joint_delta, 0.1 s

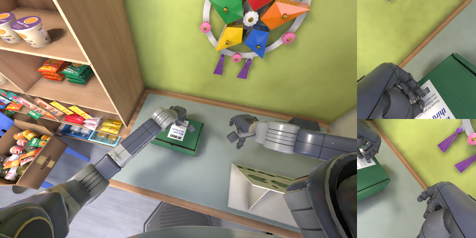R joints 84 85 -125 131 23 -51 74, 359 -257 1055, 0 1 -100, 100 0 0, 57, tips 15 -3 125, 15 96 126, 6 43 74, -10 40 66, -21 40 60. L joints 9 29 -61 76 11 -53 23, 506 -59 937, 5 -3 -100, -86 51 -6, 5, tips 15 -39 122, 21 -58 124, 4 -60 124, -13 -61 122, -28 -63 109. Torso joints 760. Base. Head -6 57. Camera 100 -9 1607, 54 -5 -84, -10 -99 0

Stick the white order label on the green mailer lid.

R498501502501503498500499t500500500i500500500m500500500r500500500l500500500 L520487479507494499501520t500515502i500490501m500492501r500493500l500493500
